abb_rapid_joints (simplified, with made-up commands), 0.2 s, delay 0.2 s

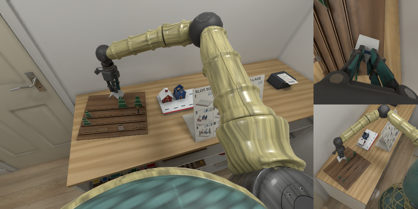R joints 102 25 63 84 104 69 5, 842 -62 131, 0 0 -100, 76 -65 0, 18. Torso joints 745. Base. Head -24 49. Camera 123 -32 741, 61 -26 -75, -40 -92 0
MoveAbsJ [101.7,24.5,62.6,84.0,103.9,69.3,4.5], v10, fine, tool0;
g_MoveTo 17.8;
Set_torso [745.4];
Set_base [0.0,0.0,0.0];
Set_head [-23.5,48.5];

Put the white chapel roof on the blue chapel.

MoveAbsJ [105.9,27.1,64.1,86.2,106.2,73.0,0.7], v300, fine, tool0;
g_MoveTo 8.2;
